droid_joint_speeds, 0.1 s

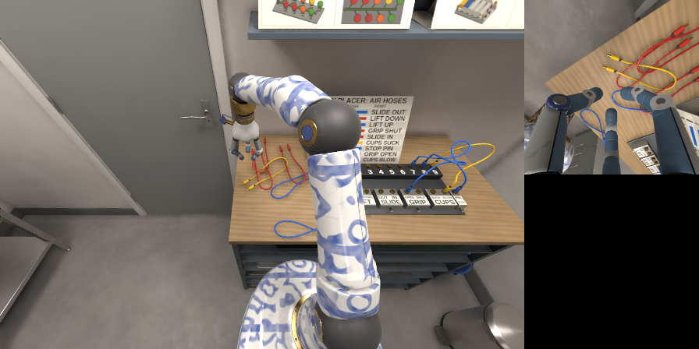R joints -7 38 24 74 -16 72 92, 562 203 199, 0 -1 -100, 49 -87 0, 30, tips 0 -23 147, 20 11 147, -20 11 147. Torso joints 594. Base. Head 0 50. Camera 17 151 734, 64 0 -77, 0 -100 0

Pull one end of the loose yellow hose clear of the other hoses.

[0.06, 0.15, -0.01, 0.17, -0.04, -0.32, -0.14, 0.79, 0.000, 0.000, 0.000, 0.000, 0.000, 0.000, 0.000, 0.000, 0.000, -0.002, 0.000, 0.000, 0.00, 0.00, 0.00]
